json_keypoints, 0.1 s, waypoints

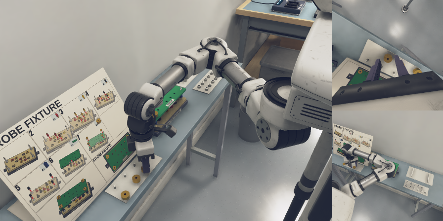R 578 141 36, 0 -1 -100, -70 72 0, 38. Base. Camera 209 619 710, 41 -68 -61, -86 -51 -1
{"arm": {"points": [578.1, 141.9, 155.9, 597.8, 120.5, 36.0, 557.6, 162.0, 35.9]}, "base": [0.0, 0.0, 0.000]}

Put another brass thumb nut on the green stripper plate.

{"arm": {"points": [576.1, 142.9, 151.3, 596.1, 121.4, 31.4, 556.0, 163.2, 31.2]}, "base": [0.4, 0.0, 0.000]}
